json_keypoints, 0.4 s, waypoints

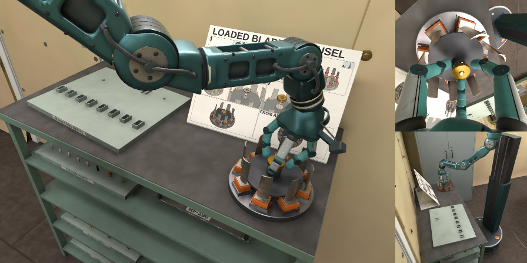R 355 -438 89, -8 23 -97, -30 92 24, 46, tips 0 -32 153, 27 16 153, -27 15 153. Base. Camera -165 -396 523, 77 22 -59, 30 -95 4
{"arm": {"points": [364.1, -464.8, 205.5, 364.9, -468.1, 81.1, 345.3, -407.4, 96.7], "thumb": [0.0, -31.5, 152.5], "index": [26.9, 15.5, 152.8], "middle": [-26.7, 15.4, 152.8]}, "base": [0.0, 0.0, 0.000]}

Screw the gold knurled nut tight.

{"arm": {"points": [364.4, -464.9, 206.3, 364.7, -466.5, 82.4, 345.6, -409.3, 97.2], "thumb": [0.0, -28.5, 152.5], "index": [23.9, 13.5, 152.8], "middle": [-23.7, 13.4, 152.8]}}
